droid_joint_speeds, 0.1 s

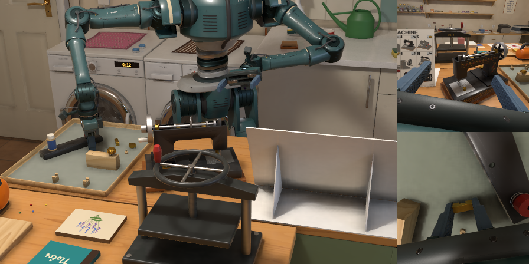R joints 45 95 -84 94 -89 50 -91, 278 -563 22, 0 0 -100, -100 -1 0, 33. L joints 63 27 -103 125 -33 -62 -98, 414 -74 229, 76 -64 -6, -64 -74 -21, 110. Torso joints 500. Base. Camera 2088 -742 888, -87 27 -42, 31 95 -3

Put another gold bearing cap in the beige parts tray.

[-0.03, -0.01, -0.03, 0.01, -0.02, -0.05, 0.02, 1.00, 0.00, 0.00, 0.00, 0.00, 0.00, 0.00, 0.00, 0.00, 0.000, 0.000, 0.000, 0.00]
